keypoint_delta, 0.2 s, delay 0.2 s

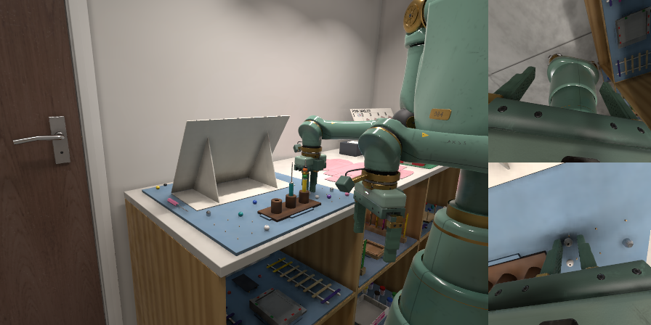R 226 314 938, 0 100 0, 81 0 58, 26. L 272 294 546, 0 100 0, -10 0 100, 110. Base. Camera 1142, 0 23 97, 100 0 0

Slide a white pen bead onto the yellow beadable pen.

R499502499504500503497500498 L500500500 B500500500
